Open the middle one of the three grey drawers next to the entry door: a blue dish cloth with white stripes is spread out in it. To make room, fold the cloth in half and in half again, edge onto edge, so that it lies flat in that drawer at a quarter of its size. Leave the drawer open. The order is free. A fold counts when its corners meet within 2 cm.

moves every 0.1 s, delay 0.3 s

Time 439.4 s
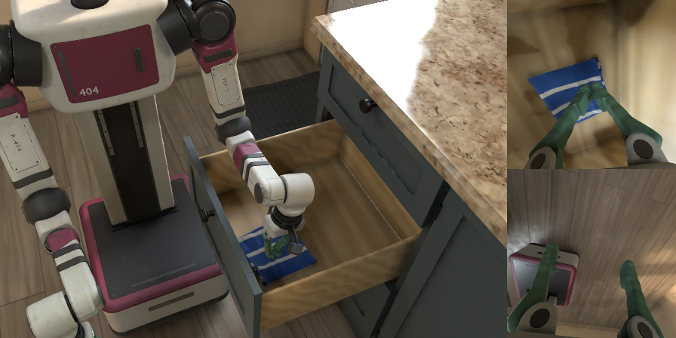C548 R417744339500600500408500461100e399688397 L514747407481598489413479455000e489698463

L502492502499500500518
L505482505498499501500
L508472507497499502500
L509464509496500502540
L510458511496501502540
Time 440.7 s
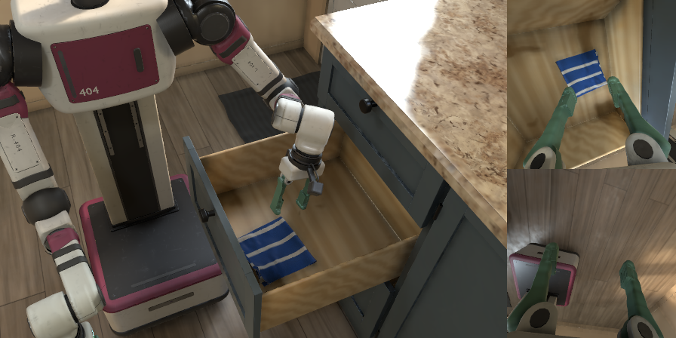C548 R417744339500600500408500461100e399688397 L521710415481596481413474458058e520684481

hold
L500500500
hold
hold
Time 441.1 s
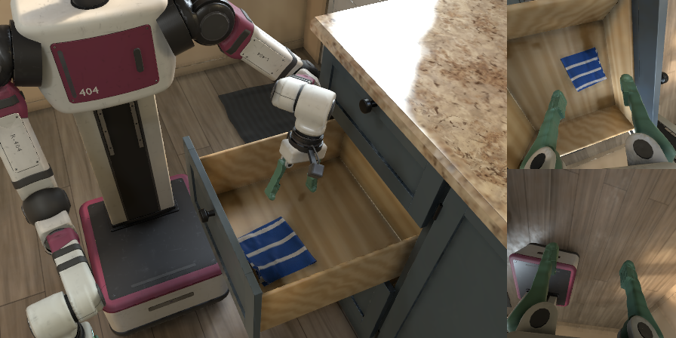C548 R417744339500600500408500461100e399688397 L521701417483597482412477460094e529675483

hold
hold
hold
hold
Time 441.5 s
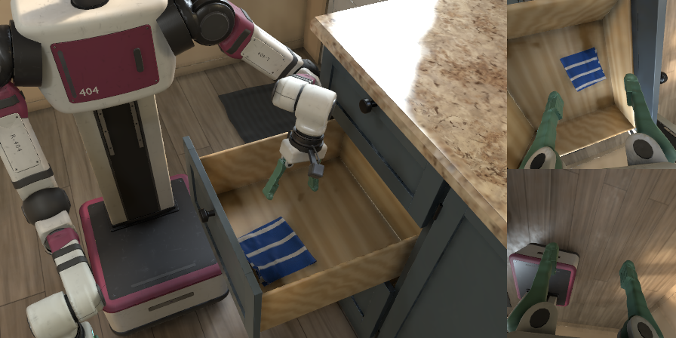C548 R417744339500600500408500461100e399688397 L521701417483597482412477460100e530675483

hold
hold
hold
hold
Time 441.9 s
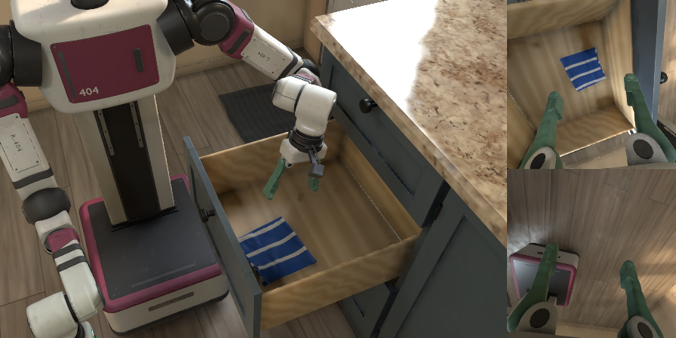C548 R417744339500600500408500461100e399688397 L521701417482597482412477460100e530675483

hold
hold
hold
hold
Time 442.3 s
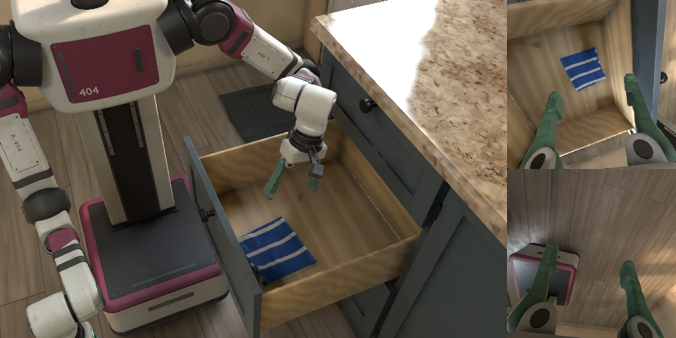C548 R417744339500600500408500461100e399688397 L521701417483597482412477460100e530675483

done
